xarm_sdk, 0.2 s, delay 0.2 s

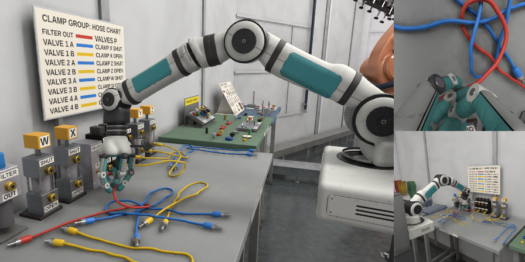R 704 165 45, -13 23 -97, 68 73 8, 12, tips 0 -7 146, -20 7 93, 16 22 147, -5 7 147, 12 4 124. Base. Camera 159 806 393, 40 -89 -22, -91 -41 1
arm.set_servo_cartesian([704.3, 165.2, 45.2, 175.2, -14.4, 138.4])
arm.set_gripper_position(64)
arm.move_thumb(0.0, -6.6, 145.6)
arm.move_index(-19.9, 6.8, 93.1)
arm.move_middle(15.6, 21.5, 146.6)
arm.move_ring(-5.0, 7.1, 146.7)
arm.move_little(12.4, 3.8, 124.4)
base.move(0.0, 0.0, 0.0)

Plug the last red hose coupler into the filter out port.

arm.set_servo_cartesian([703.5, 165.3, 50.0, 175.2, -14.4, 138.9])
arm.set_gripper_position(59)
arm.move_thumb(0.0, -6.3, 145.7)
arm.move_index(-20.0, 6.7, 93.9)
arm.move_middle(15.8, 21.2, 146.3)
arm.move_ring(-4.9, 6.7, 146.6)
arm.move_little(12.7, 3.6, 124.0)
base.move(0.0, 0.2, 0.0)
